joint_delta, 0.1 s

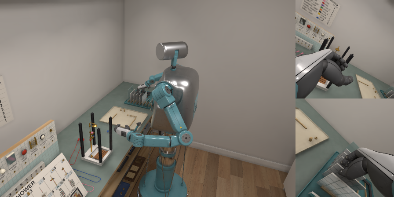R joints 19 72 -44 87 56 -25 23, 449 -489 119, 5 0 -100, 100 0 5, 0, tips 18 39 124, 28 52 125, 5 53 124. L joints -41 12 43 126 108 -57 5, 268 315 281, 36 -89 -26, -93 -38 0, 31, tips 15 -23 125, 21 -70 125, 4 -70 125. Torso joints 423. Base. Camera -256 1418 1125, 28 -85 -46, -94 -34 6

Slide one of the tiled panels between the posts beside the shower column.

R501505500504507499496500t501525488i491484493m500494496 L500500500500500500500499t500500500m500500500 B500500500
